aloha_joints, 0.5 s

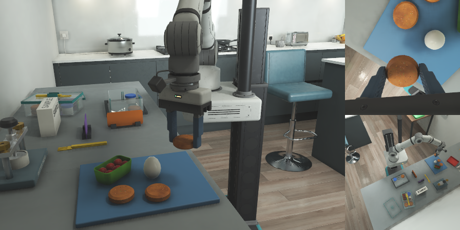R joints -76 49 69 1 62 25, 221 654 119, -1 1 -100, 77 -63 -1, 55. Torso joints 552. Base. Camera 291 1267 383, -7 -95 -32, -100 7 -2
[-1.327, 0.849, 1.198, 0.009, 1.085, 0.439, 0.50, 0.552, 0.000, 0.000, 0.000]

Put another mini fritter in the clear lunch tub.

[-1.222, 0.618, 1.625, 0.050, 0.887, 0.308, 0.48, 0.552, 0.000, 0.000, 0.000]
